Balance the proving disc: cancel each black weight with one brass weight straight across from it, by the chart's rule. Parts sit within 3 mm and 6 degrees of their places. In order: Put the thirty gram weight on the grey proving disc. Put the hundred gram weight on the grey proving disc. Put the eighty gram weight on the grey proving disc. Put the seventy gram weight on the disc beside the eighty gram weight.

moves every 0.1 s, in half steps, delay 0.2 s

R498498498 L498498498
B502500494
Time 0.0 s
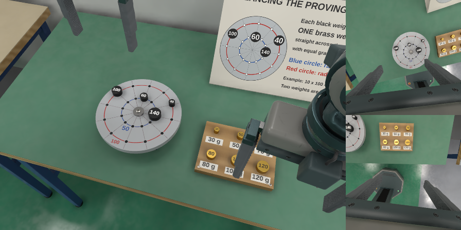C557 R542609285500600500592500461128e597558223 L462604367500600500592500461128e388551326

B507500480
B513500461
B518499446
B521499438
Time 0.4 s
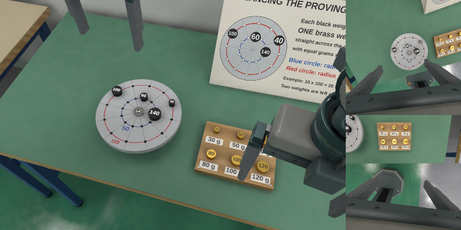C557 R549609281500600500589500454128e599558217 L476604368501600500589499454128e396551332

B521499438
B518499446
B513499460
B507499479
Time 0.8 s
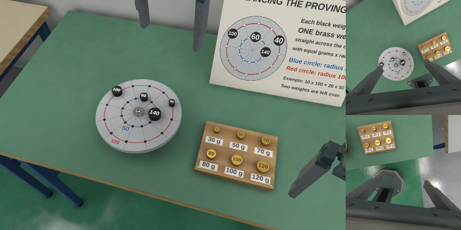C557 R565610271500600500581500441128e604558198 L506605369500600500581500441128e424551346

hold
hold
hold
hold
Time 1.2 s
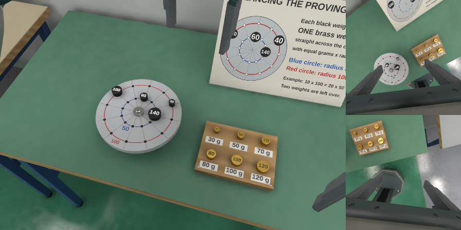C557 R568609268500600500579500438128e605558193 L512604367500600500579500438128e430551348

hold
hold
hold
hold
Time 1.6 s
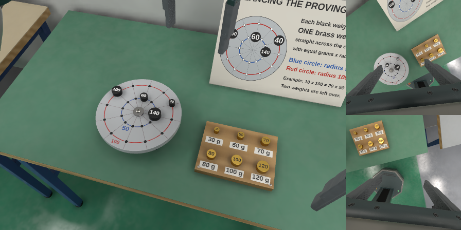C557 R568610268500600500579500438128e605558194 L512604368500600500579500438128e430551348

R505498492 L500508494500500500460
R513498487 L507520491500500500460
R520500481 L516542481500500500460
R520500481 L524560474500500500460
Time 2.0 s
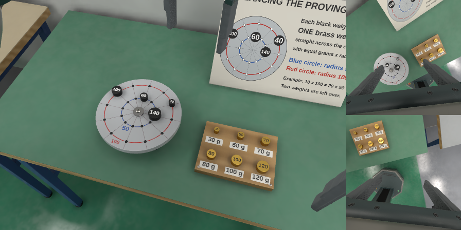C557 R569609268500600500579500438128e606558193 L512605367500600500579500438090e430551348

R513498487 L531584462500500500460
L538600457500500500479e529534514
L540612453e535536513
L542618453e541540513
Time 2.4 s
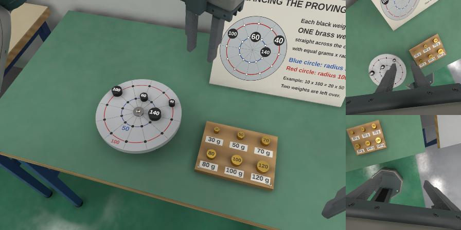C557 R572609265500600500579500438128e607560190 L517617362499600500579500438031e433555350

L542622451e543546513
L540624453500500498500e547552514
L535626459e545554514
L531624464e543558513
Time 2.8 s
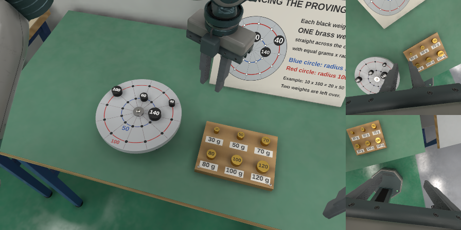C557 R572609265500600500579500438128e607560190 L524637355499600500579501439031e440562352

L522618472e539556513
L516608479e533556513
L507592487e525550512
L503576492e519544510
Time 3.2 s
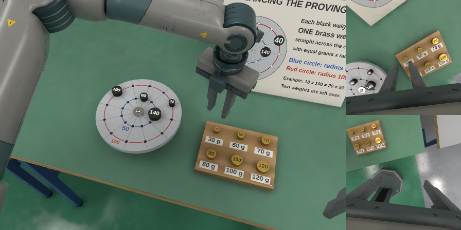C557 R572609265500600500579500438128e607560190 L529657350500600500579500439031e446570354

L500556496e515534507
L498538498
L498520500
hold
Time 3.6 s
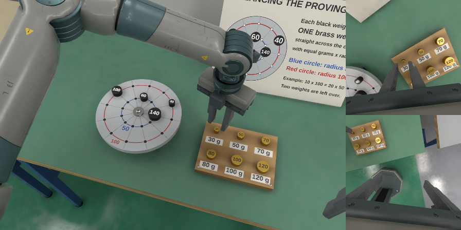C557 R572609265500600500579500438128e607560190 L530668349500600500579500438031e448576355

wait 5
R496498498 L496498498
R494496498
hold
hold
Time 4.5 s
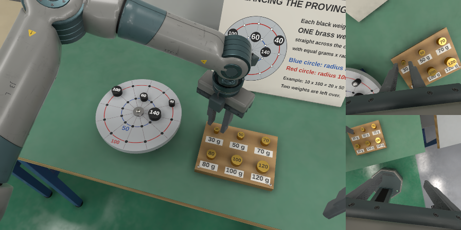C557 R572609265500600500579500438128e607560190 L530669349500600500579500439031e448576355

hold
hold
L498502500
L498512500
L498522500
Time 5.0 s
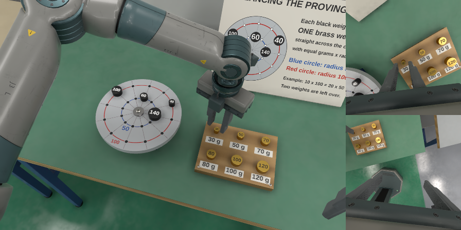C557 R572609265500600500579500438128e606560190 L529669349500600500579500439031e448576355

L496534498
L496534498
L496530500
L498518500
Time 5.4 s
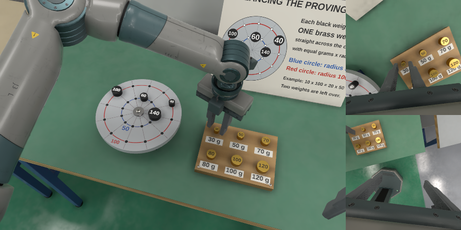C557 R572609265500600500579500438128e606560190 L529674349500600500579500439031e449579356

hold
L498502498500500500469
hold
hold
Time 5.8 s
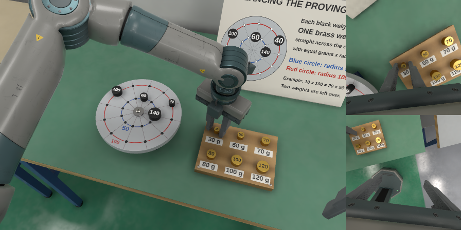C557 R572609265500600500579500438128e606560190 L529676349500600500579500439027e449580356

hold
hold
hold
L498492500
L498480500
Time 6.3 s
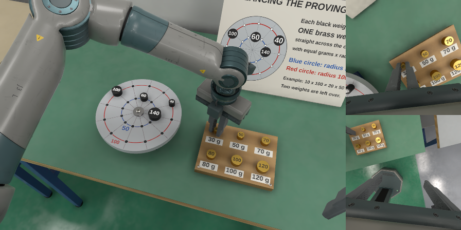C557 R572609265500600500579500438128e606560190 L529676349500600500579500439014e449580356

L498460500
L496438500
L482416497
L463400491
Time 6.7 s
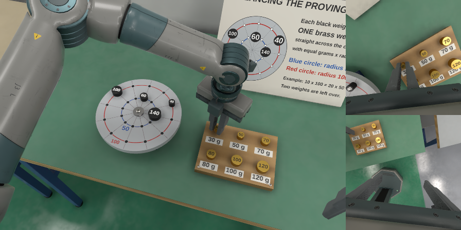C557 R572609265500600500579500438128e606560190 L529670349500600500579500439014e448578356

L433402485
L403422478
L380450474
L366474471
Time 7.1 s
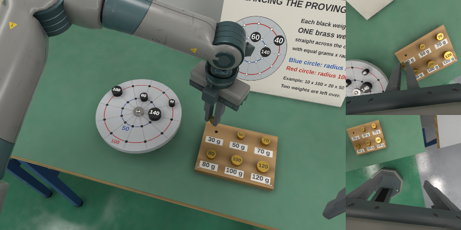C557 R572609265500600500579500438128e606560190 L521657347500600501579500439014e438570356

L360490471
L358498471
L358500469
L360500469
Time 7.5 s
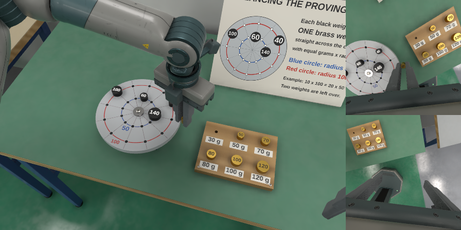C557 R571609265500600500579500438128e606560190 L497654342501600501579500439014e417568358

L366500469
L376502472
L394512476
L417524481
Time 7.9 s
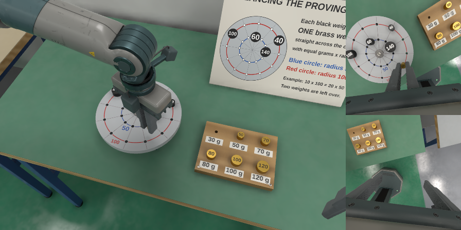C557 R571609265500600500579500438128e606560190 L476654338501600500579500438014e396571357

L443530487
L467530491
R500500498 L484522495
hold
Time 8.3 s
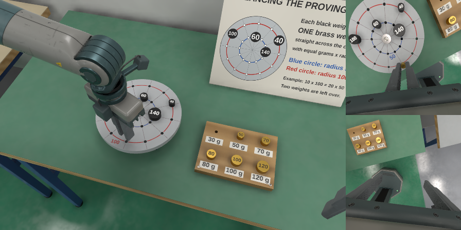C557 R571609265500600500579500438128e606560190 L467658336500600500579500439014e386576356

L498506498
hold
hold
L500498498
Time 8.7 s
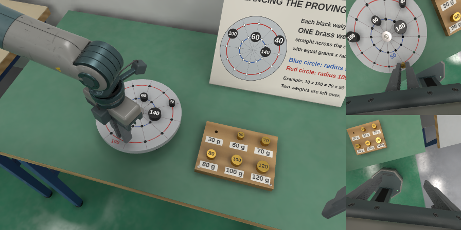C557 R571609265500600500579500438128e607560190 L466660336500600500579500439014e385577356

hold
L498502496
L498506496
L496510496
L498510498
L498510498
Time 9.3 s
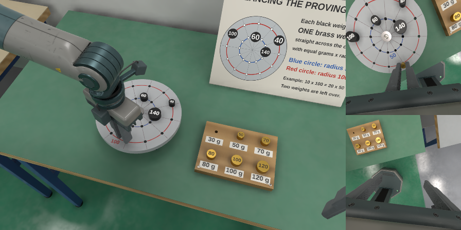C557 R571609265500600500579500438128e607560190 L466661336500600500579500439014e385578356

L498510498
L498510498
L500512498
L500512498
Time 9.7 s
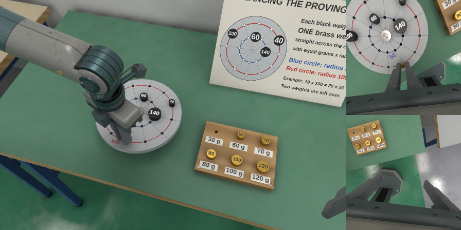C557 R571609265500600500579500438128e607560190 L466662336500600500579500439014e386579357

L500510498
L500508498
hold
L500500498
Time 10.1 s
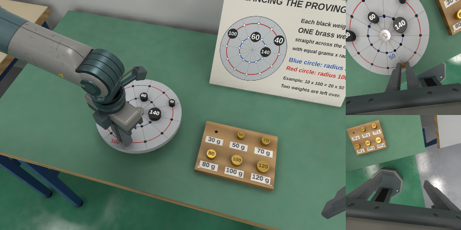C557 R571609265500600500579500438128e606560190 L466665336500600500579500439014e386580357

hold
hold
L500498498500500498513
hold
hold
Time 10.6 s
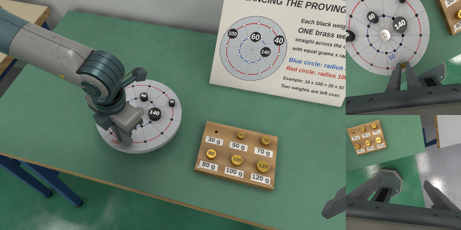C557 R571609265500600500579500438128e606560190 L466665336500600500579500439025e386580357

hold
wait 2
L500492498
L500480498
L510466497
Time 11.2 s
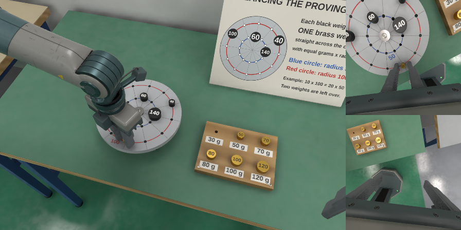C557 R571609265500600500579500438128e607560190 L466665336500600500579500439027e386580357

L533456495
L565458489500500500519
L600470484
L626482480
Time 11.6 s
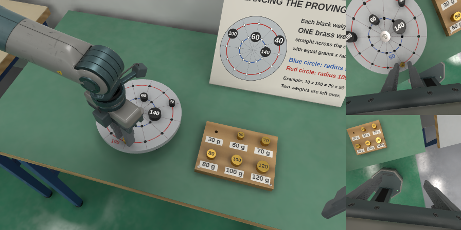C557 R571609265500600500579500438128e606560190 L469660335501600500579500439027e389577357

L640492479
L644496477
L642498477
L642498477
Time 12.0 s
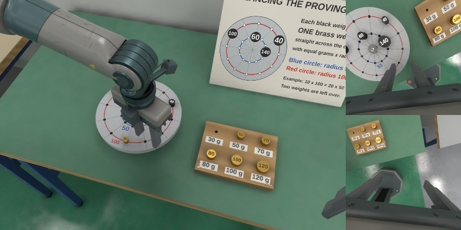C557 R572609265500600500579500438128e607560190 L489657333500600500579500439046e413573359

L642500477
L644502477
L642506477
L636514481
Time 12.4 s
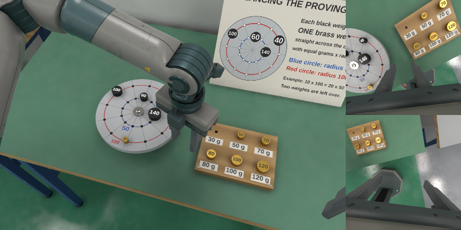C557 R572609265500600500579500438128e606560190 L515657329499600500579500439046e437573357

L622526482
L597540486
L569552489
L541552495
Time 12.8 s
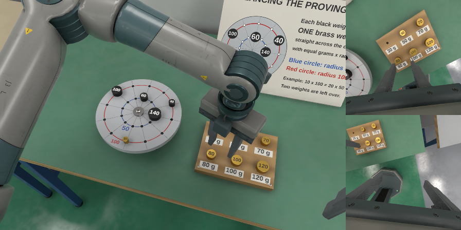C557 R572609265500600500579500438128e606560190 L534660326499600499579500439046e457577352

L518544499
L506530500
hold
hold
